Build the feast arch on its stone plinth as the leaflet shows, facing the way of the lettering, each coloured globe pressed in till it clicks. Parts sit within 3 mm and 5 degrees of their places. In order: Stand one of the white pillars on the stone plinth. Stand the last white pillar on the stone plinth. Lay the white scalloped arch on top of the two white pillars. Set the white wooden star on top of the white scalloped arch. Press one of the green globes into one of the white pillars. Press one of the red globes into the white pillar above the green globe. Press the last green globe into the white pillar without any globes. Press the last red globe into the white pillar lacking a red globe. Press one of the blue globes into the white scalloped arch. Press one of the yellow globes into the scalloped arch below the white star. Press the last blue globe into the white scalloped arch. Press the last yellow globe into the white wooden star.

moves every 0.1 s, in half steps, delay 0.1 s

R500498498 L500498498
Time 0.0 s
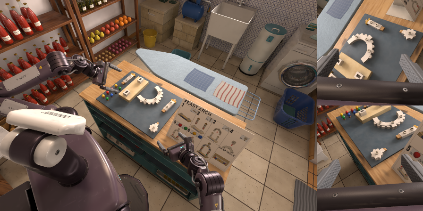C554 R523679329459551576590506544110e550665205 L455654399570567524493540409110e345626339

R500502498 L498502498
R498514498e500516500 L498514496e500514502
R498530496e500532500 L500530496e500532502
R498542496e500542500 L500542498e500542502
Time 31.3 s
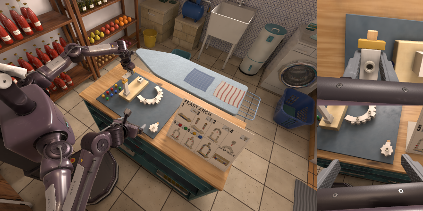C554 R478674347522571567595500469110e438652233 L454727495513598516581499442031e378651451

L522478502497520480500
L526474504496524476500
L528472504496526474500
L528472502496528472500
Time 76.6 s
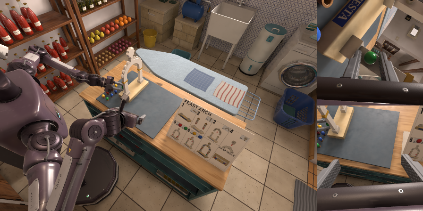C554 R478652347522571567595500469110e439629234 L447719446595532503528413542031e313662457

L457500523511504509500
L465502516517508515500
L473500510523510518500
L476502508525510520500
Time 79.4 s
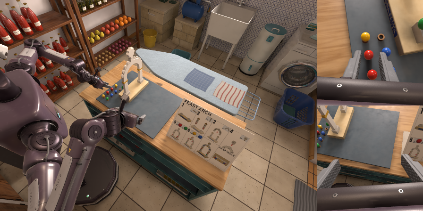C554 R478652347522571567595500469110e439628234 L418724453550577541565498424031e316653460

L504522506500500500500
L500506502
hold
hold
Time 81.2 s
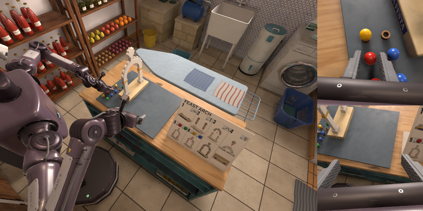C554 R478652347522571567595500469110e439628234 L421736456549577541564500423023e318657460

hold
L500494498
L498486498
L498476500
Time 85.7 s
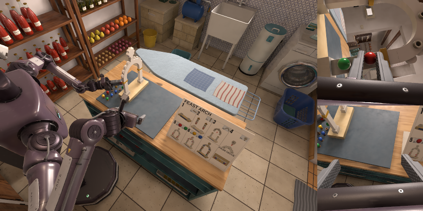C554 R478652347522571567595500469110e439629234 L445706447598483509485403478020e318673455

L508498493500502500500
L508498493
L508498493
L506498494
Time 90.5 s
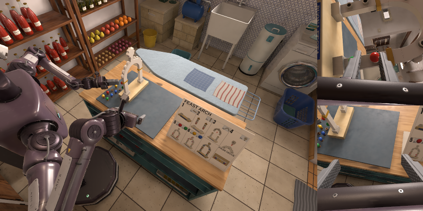C554 R478652347522571567595500469110e439629234 L437708449598506518512406469031e309662456

L483510485516488531500
L485512483514490531500
L487512481514490531500
L487512481516492533500
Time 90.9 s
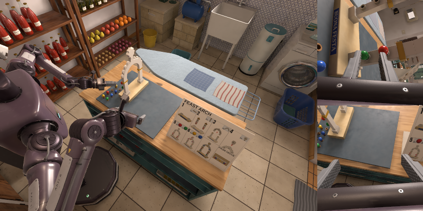C554 R478652347522571567595500469110e439629234 L434711446592527528536415461031e308660456

L486512477516492533500e517500507
L484512475516492531500
L484514475516494531500
L482516473516496533500
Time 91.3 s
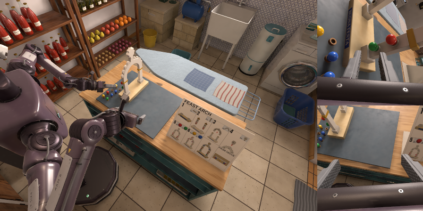C554 R478652347522571567595500469110e439628234 L431714441581544538558432454031e312662457

L480514473516496533500
L478516473514496533500
L476516476512498533500
L472516476514498533500
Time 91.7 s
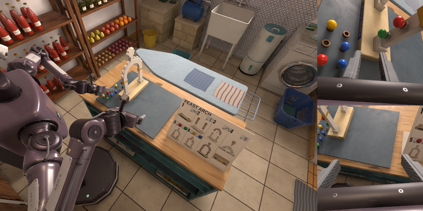C554 R478652347522571567595500469110e439628234 L427718435567559545573455449031e317666457

L468516476514498533500
L466512476510500535500
L458514479508502535500e485578455
L457514483508504534500e492554465
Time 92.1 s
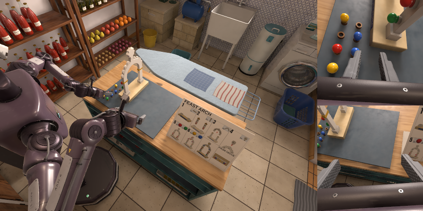C554 R478652347522571567595500469110e439629234 L421721430550570551582481446031e318679451

L465514490506506528500e496536474
L474522496504506522500e495522482
L488530503501502512500e499512492
L499534508500500504500
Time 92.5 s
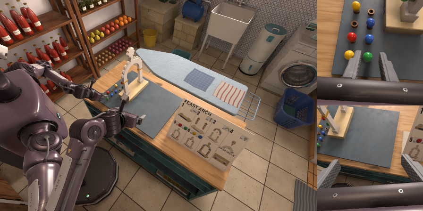C554 R478652347522571567595500469110e439629234 L414725428538576552582499442031e317684448

L502522506
hold
hold
hold
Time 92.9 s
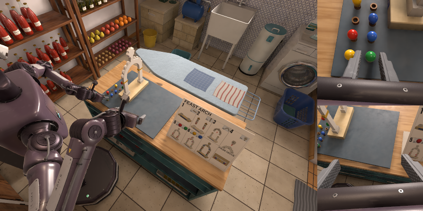C554 R478652347522571567595500469110e439629234 L415729430537577553582500442031e317684448

L500510502
L504522504
L504522506
L504516506500500500500
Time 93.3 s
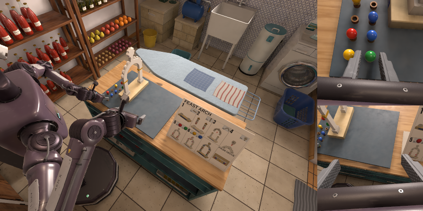C554 R478652347522571567595500469110e439629234 L416732430537577553582500442031e318684448

L502516504
L500514502
hold
L498502500
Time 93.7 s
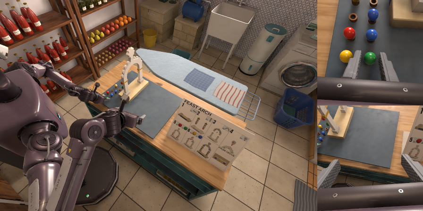C554 R478652347522571567595500469110e439629234 L416735431537577553582500442031e319684448

L498500500500500500469
hold
L498500498
hold
hold
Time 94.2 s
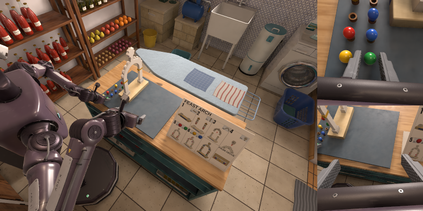C554 R478652347522571567595500469110e439629234 L417735431537577553582500442022e319684448

hold
L496498500
L496490500
L498480500
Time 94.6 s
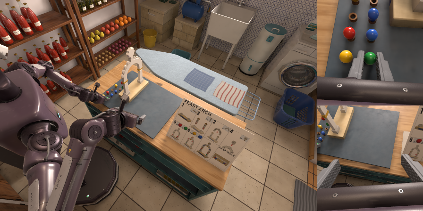C554 R478652347522571567595500469110e439629234 L416735431537577553582500442020e319684448

L498472498
L498466498
L498464500
L498468502
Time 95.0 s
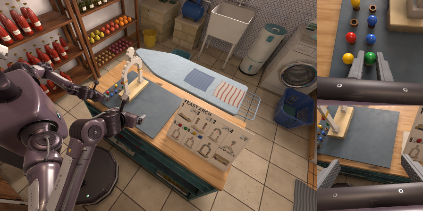C554 R478652347522571567595500469110e439629234 L416728431537577552582500442020e317687446

L498482502
L498494500
hold
hold
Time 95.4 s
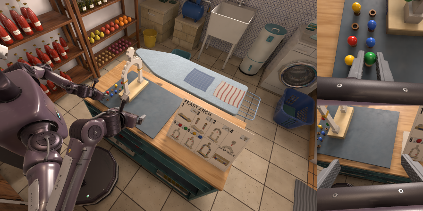C554 R478652347522571567595500469110e439629234 L416725431537577553582500442020e317687445

L507492508499498490500
L517486517497496480500
L524482528496496472500
L529482536496494466500
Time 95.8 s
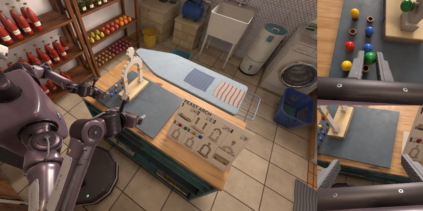C554 R478652347522571567595500469110e439629234 L420723435545572552582489445020e314685447

L533484546494494464500
L536492550492494465500
L536496554489494463500
L536496562489496463500
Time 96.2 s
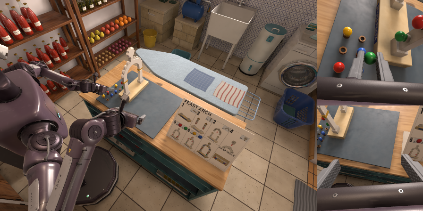C554 R478652347522571567595500469110e439629234 L428721446561561551578463450020e309683445

L536498564486498465500
L539496565484500465500
L540494563480504467500
L540490563478506469500
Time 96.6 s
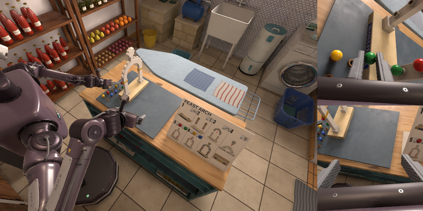C554 R478652347522571567595500469110e439629234 L437720460575549544565438457020e306683443

L538486561476506470500
L538486560474506472500
L536488558474508472500
L534488554474508472500
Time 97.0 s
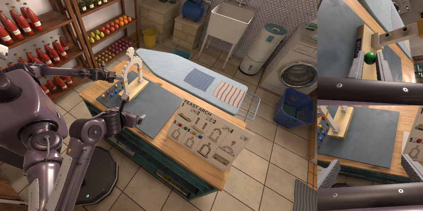C554 R478652347522571567595500469110e439629234 L446718474587538532547418468020e309685444

L533494546474508472500
L533496540476508472500
L532500532478508471500
L532502526478508471500
